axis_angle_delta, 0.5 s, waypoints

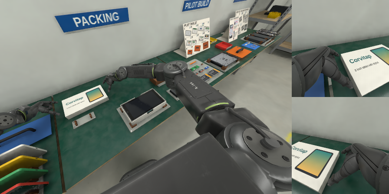R 673 11 55, -12 63 -77, 98 19 0, 60, tips 13 -10 103, 13 87 104, 5 37 62, -9 34 55, -18 33 50. L 618 300 52, 11 -64 -76, -98 -19 1, 60, tips 13 10 103, 13 -89 104, 5 -36 63, -8 -34 55, -18 -33 50. Base. Camera 124 -31 525, 57 -27 -77, -43 -91 0

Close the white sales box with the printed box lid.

right position: 0.0 0.8 -3.3; rotation: 0.13 0.14 -0.98 0.1; gripper: 6.0; thumb: 0.0 0.0 0.0; index: 0.0 0.2 0.0; middle: 0.0 0.0 0.0; ring: 0.0 0.0 0.0; little: -0.1 0.0 0.0
left position: -0.1 -0.9 -3.0; rotation: 0.35 -0.84 0.40 0.8; gripper: 6.0; thumb: 0.0 0.0 0.0; index: 0.0 0.0 0.0; middle: 0.0 0.0 -0.1; ring: 0.0 0.0 0.0; little: 0.0 0.0 0.0
base: 0.0 0.0 0.0
